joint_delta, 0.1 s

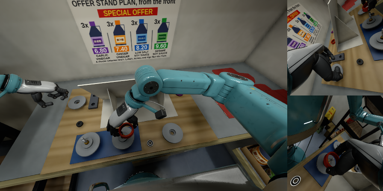R joints 75 23 -76 119 84 -70 -9, 304 29 138, -3 -5 -100, -20 98 -5, 51, tips 14 11 124, 21 78 125, 4 76 125. L joints 41 53 -16 100 84 -88 -35, 472 318 155, 0 0 -100, -51 86 0, 17, tips 17 -25 107, 17 -69 108, 6 -43 74. Torso joints 353. Base. Camera 130 -13 526, 65 -11 -75, -16 -99 0

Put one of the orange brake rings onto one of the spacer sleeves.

R501460492473480503518485t500511499i500492499m500496499 L500500500501500500500500t500500500i500500500m500500500
